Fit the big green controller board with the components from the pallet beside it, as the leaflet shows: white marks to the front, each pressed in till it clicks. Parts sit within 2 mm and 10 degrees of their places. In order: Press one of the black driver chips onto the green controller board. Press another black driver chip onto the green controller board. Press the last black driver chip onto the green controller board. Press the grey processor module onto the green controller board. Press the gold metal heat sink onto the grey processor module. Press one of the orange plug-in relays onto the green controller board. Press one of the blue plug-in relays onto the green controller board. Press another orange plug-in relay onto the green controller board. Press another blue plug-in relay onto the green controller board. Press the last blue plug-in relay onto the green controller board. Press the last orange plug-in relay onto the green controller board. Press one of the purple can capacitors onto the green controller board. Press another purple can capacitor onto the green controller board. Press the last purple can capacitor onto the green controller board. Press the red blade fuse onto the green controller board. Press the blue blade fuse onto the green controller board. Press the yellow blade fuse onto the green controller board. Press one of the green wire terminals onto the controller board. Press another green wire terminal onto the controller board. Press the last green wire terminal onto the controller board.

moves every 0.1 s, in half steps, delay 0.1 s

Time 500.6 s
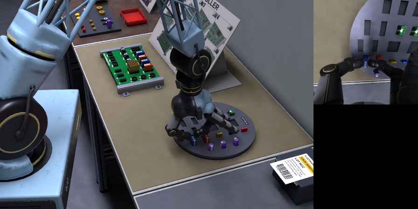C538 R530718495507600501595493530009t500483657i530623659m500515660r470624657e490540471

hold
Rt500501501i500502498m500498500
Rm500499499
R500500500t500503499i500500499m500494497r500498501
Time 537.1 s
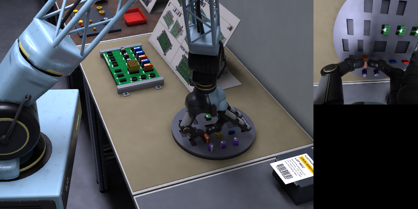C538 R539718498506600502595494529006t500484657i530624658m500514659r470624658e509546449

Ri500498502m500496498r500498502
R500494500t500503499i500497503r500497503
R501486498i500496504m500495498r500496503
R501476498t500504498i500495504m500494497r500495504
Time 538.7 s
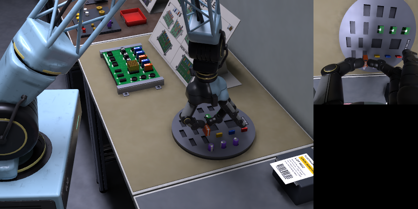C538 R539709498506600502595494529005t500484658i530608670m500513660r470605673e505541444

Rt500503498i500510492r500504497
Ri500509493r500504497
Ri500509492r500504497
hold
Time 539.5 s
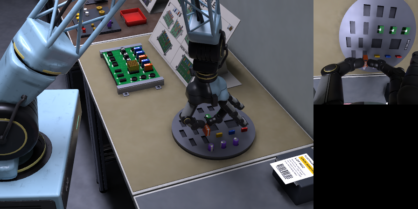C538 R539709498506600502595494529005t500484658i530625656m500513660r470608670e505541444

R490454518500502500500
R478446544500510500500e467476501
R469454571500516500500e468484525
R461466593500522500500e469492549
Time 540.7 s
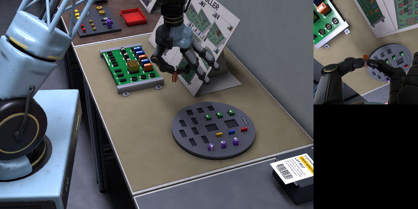C538 R517694548505600497595494469005t500484658i530627655m500513660r470608670e488540472

R454500600500546500500
R456502599500546500500e472534570
R457500600501546498500e473538569
R454502600501544498500
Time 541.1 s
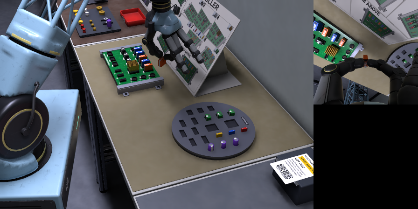C538 R507694570504600495578494438005t500484658i530627655m500513660r470608670e482547489

R451502600500542500500
R451506600500540500500
R454508600501538498500
R456512602503534500500
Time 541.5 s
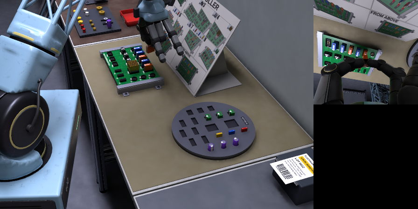C538 R496695594502600493552493415005t500484658i530627655m500513660r470608670e472559508

R456516602503528500500e477566564
R458524596500522500500
R461532590500516500500
R467542569503508500500
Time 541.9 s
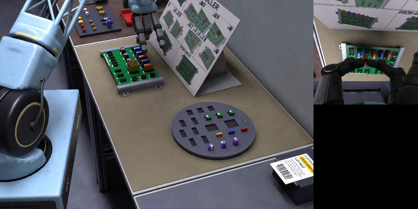C538 R487699613500600492537492407005t500484658i530627655m500513660r470608670e468571518

R477548549
R489540525
R495530509
R500520500
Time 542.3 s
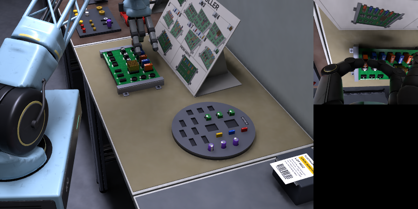C538 R483708623500600493534493406005t500484658i530627655m500513660r470608670e465584527

R500512500
R500506500
hold
hold
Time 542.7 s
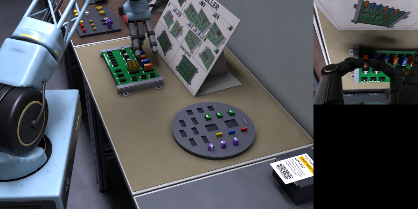C538 R483711623500600493535494406005t500484658i530627655m500513660r470608670e465586528

R501498498500502500500
hold
hold
R498500499
R498502499499498502500
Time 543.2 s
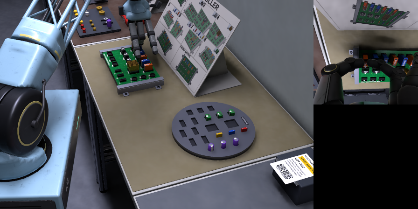C538 R483711623500600493534494406005t500484658i530627655m500513660r470608670e465586528

R500506500
R503506503
R500506500
R497502495
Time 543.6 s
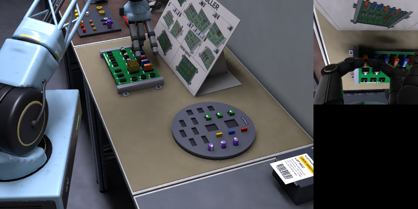C538 R483712623500600493535493406005t500484658i530627655m500513660r470608670e465587528

R498504496
R500506500
R500510500
R500510500
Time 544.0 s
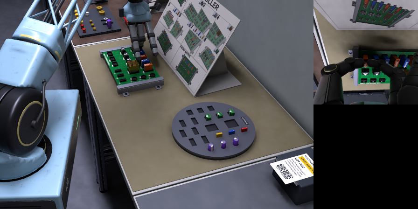C538 R483713623500600493535493406006t500485658i530627655m500514660r470608670e465587529

Ri500500501r500505497
hold
hold
R501504498t500501499m500497499r500501500
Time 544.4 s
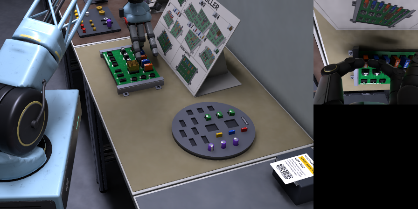C538 R483713623500600493535493406006t500485657i530627655m500514659r470611668e465588529

R501502498t500500501i500501499m500499500r500497502
R500500500t500499500m500501500
R500498500
R498494499t500498500m500502500
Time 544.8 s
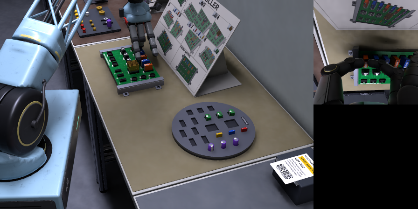C538 R483713623500600493535493406006t500484657i530626656m500514659r470607671e465587529

R500488497
R501480498t500498500i500500499r500508495
R502476494t500498500i500499500r500509493
R513478472i500500499m500501501r500515489
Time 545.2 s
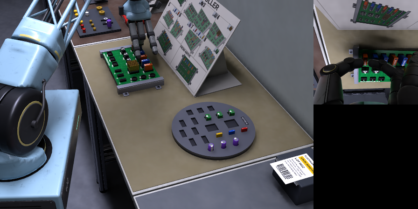C538 R483710623500600493535493406010t500483657i530624657m500516659r470609670e465586528

R529484444i500502498r500513490e525450464
R543490418500502500500t500499501i500503497r500510492
R548494407i500503497
R549496402r500502498
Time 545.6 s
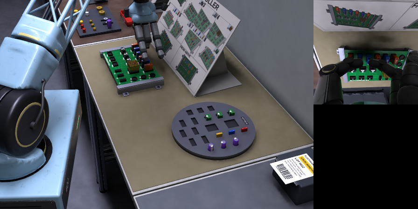C538 R490708609500600493534494406012t500481658i530620661m500517660r470623659e469576521

R553498401500500500500i500503497
R554498399i500503497
R551498399500502500500i500503497r500503497e535454443
R551498399i500506495
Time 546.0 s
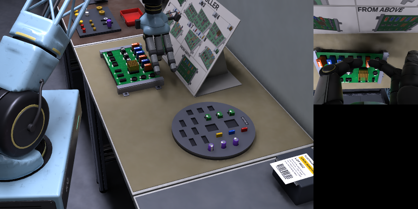C538 R501707588500600494534494406012t500481658i530618663m500517660r470622659e475563510

R553500401
R552500402500502500500
R550498401
R551496399
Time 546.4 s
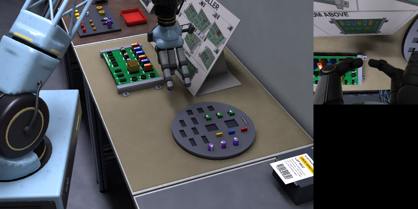C538 R512708566500600495532495405012t500481658i530624658m500517660r470622659e481555498

R553498401500502500500e531472445
R553500401e532474443
R551500399e528478445
R550500401500502500500e525480445
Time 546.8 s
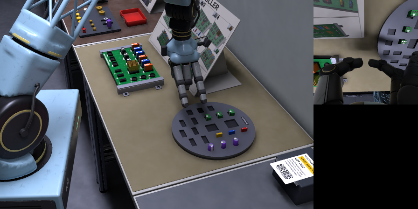C538 R523707544500600496532496405012t500481658i530624657m500517660r470622659e488548486

R550502401e525482445
R553502401e525484445
R553502401500500500500e525486445
R551502399e527488444
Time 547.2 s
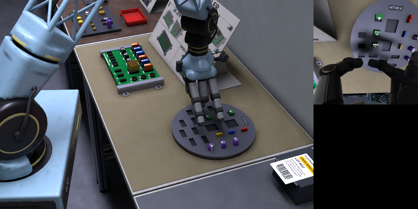C538 R534708523500600496531496405012t500481658i530624657m500517660r470622659e493544474

R553502401501502498500e527490444
R552506402e527494447
R548510407e529500451
R543514418e528504458
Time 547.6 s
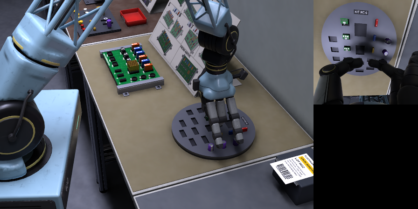C538 R546709501501600497530497405012t500481658i530624657m500517660r470622659e499542461

R534516435e524508468
R523516457
R514516475
R506514487
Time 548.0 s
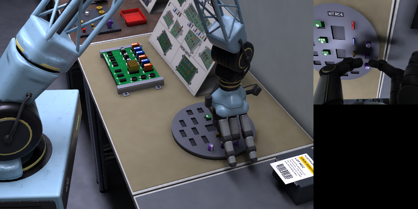C538 R552712489501600497530497405012t500481658i530624657m500517660r470622659e505544453

R502510494
R501506498
hold
hold
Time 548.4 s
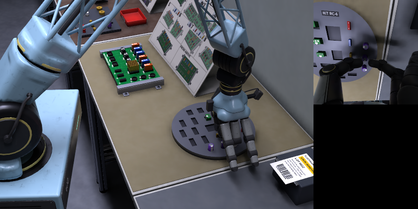C538 R553714488501600497530497405012t500481658i530624657m500517660r470622659e506545453

hold
R496504502
R495508503
R497510503
R500510500
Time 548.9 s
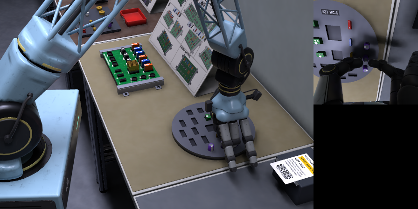C538 R552715488501600497530497405012t500481658i530624657m500517660r470622659e506545454

R501510498
R500508500
R498504499
hold
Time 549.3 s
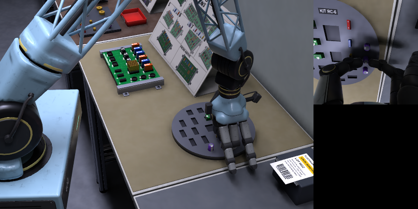C538 R552717488501600497530497405012t500481658i530624657m500517660r470622659e508547455

hold
hold
Rt500504500m500496500r500502498
R500500500t500502499m500497499
Rt500505497i500497502m500492496r500499500
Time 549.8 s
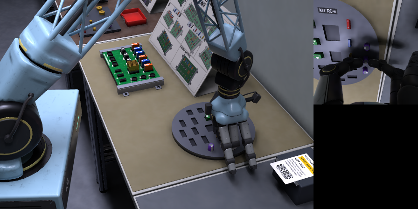C538 R552717488501600497530497405010t500482658i530624657m500515660r470622660e508547455

Rt500500499i500500499m500500501r500503497
Rt500503498i500499500m500495498r500503497
Rt500506497i500494505m500491496r500501499
Rt500507496i500494505m500487492r500496503
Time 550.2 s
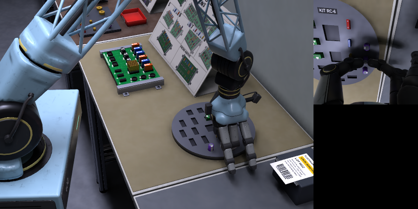C538 R552717488501600497530497405008t500483657i530623658m500515660r470619662e508547456

Ri500492506m500488493r500493505
R500496500i500492506r500494504
R500490500t500507497i500492505m500488494r500497502
R500480500i500492505m500489494
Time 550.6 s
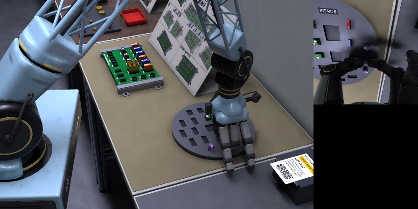C538 R552717488501600497530497405008t500483658i530613666m500514660r470607671e507547455

R500472500i500492505r500502499
R500470500t500506497i500492505m500490495
R498474499i500492504
R500480497i500492504m500491495
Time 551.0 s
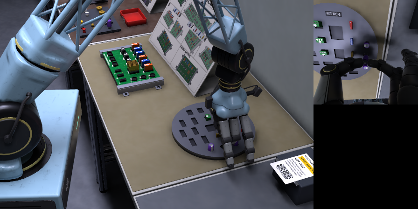C538 R552711488501600497530497405008t500483658i530602672m500514660r470608671e504543453

R500486500i500493504
Rt500505497m500492496
R502498501i500496502
hold
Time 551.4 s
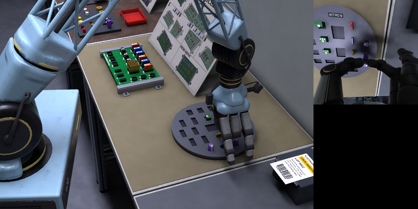C538 R552709488501600497530497405008t500483658i530596676m500514660r470608670e503542452

hold
hold
R489492517
R476484535
R464482558500498500500e478492523
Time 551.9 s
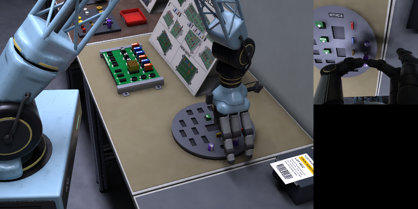C538 R552708489501600497530497405008t500483658i530594676m500514660r470608670e502541453

R454488576e478496532
R449494585502498501500e478500542
R446498588504498501500e478502544
R446498588504498501500e479504543
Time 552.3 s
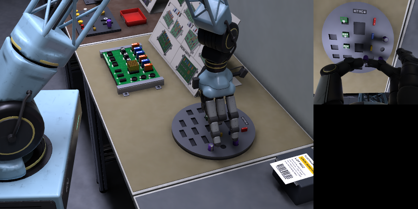C538 R542706505501600497531497405008t500483658i530594676m500514660r470608670e497540460

R446498588504498501500e479504540
R446498591504498501500e479506540
R445498590504496501500e481508541
R445500590507496501500e479510543
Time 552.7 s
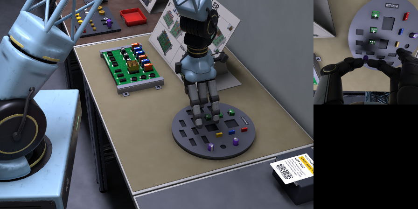C538 R531705524500600500533500405008t500483658i530594676m500514660r470608670e492541470

R445502590e479512543
R443502588504498501500
R445500590504498501500
R445500590504498501500
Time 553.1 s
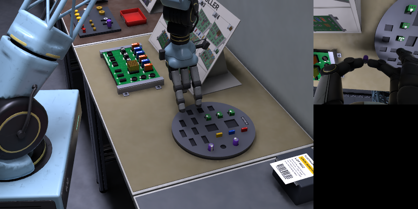C538 R519706544500600503535503406008t500483658i530594676m500514660r470608670e488544479

R446502588504498501500
R447506587504498501500
R450506581504498501500
R456510567e483522538
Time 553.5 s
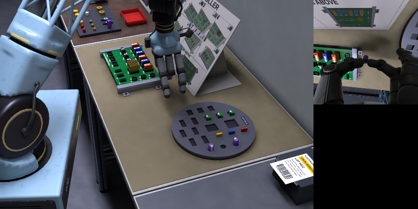C538 R507706564499600506536506407008t500483658i530594676m500514660r470608670e482548490

R466512552e488520532
R479514534e492518525
R488514521e496514517
R495512509e499510510
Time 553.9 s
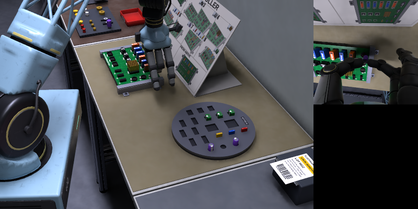C538 R499709576498600506536506407008t500483658i530594676m500514660r470608670e479553498

R499510502501500498500e502506504
Re502502501
hold
hold
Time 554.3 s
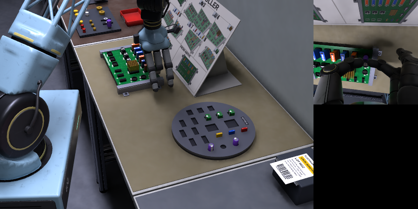C538 R499711577499600507536507407008t500483658i530594676m500514660r470608670e479554499

hold
R500500500499498502500
R501504498499496502500
R501508498
R500508500
